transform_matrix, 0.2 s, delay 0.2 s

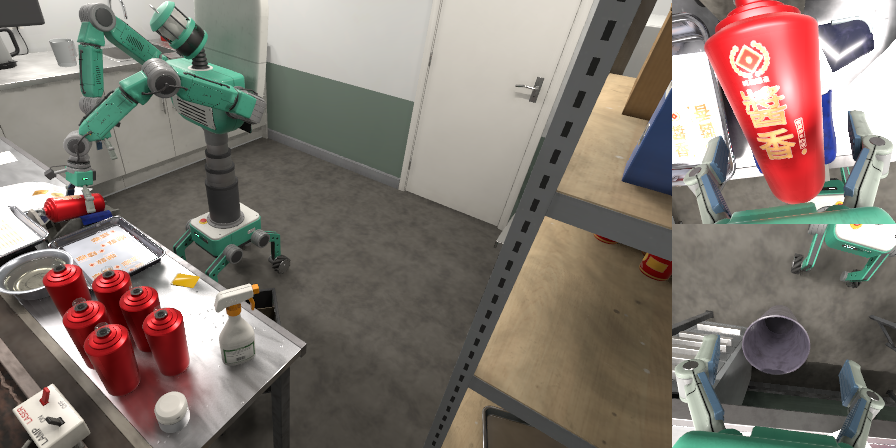R 410 -238 817, 0 0 -100, 0 100 0, 116. L 675 152 845, 26 3 -96, 10 -99 -1, 116. Base. Camera 1020 1516 1622, -65 -50 -57, -64 77 7
right matrix: -1.000 0.000 -0.002 0.410 0.000 1.000 0.001 -0.238 0.002 0.001 -1.000 0.817; gripper: 0.116
left matrix: 0.960 0.102 0.262 0.675 0.097 -0.995 0.032 0.152 0.264 -0.005 -0.965 0.845; gripper: 0.116
base: 0.000 0.000 0.000

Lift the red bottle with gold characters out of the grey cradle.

right matrix: -1.000 -0.001 -0.002 0.409 -0.001 1.000 0.001 -0.238 0.002 0.001 -1.000 0.817
left matrix: 0.959 0.102 0.265 0.677 0.097 -0.995 0.032 0.153 0.267 -0.005 -0.964 0.839; gripper: 0.076
